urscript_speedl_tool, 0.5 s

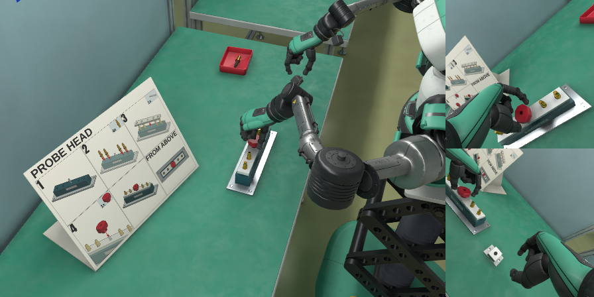R 238 893 1219, 0 100 0, -100 0 6, 19, tips 15 23 124, 15 71 126, 6 43 74, -10 41 66, -21 39 59. L 92 947 967, 0 100 0, 95 0 -33, 14, tips -5 -26 124, 35 -66 125, 6 -44 70, -10 -40 62, -22 -41 56. Base. Camera 1036, 0 71 70, 100 0 0

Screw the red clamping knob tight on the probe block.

speedl(in_tool([0.000, 0.000, 0.000, 0.00, 0.00, 0.00]), a=5) # right
rq_move(206) # right
set_thumb([0.000, 0.000, 0.000]) # right
set_index([0.000, 0.000, 0.000]) # right
set_middle([0.000, 0.000, 0.000]) # right
set_ring([0.000, 0.000, 0.000]) # right
set_little([0.000, 0.000, 0.000]) # right
speedl(in_tool([0.000, 0.001, 0.001, 0.00, 0.00, 0.00]), a=5) # left
rq_move(199) # left
set_thumb([0.044, 0.004, 0.000]) # left
set_index([-0.040, -0.004, -0.001]) # left
set_middle([0.000, 0.000, 0.000]) # left
set_ring([0.000, 0.000, 0.000]) # left
set_little([0.000, 0.000, 0.000]) # left
set_base([0.000, 0.000, 0.000])
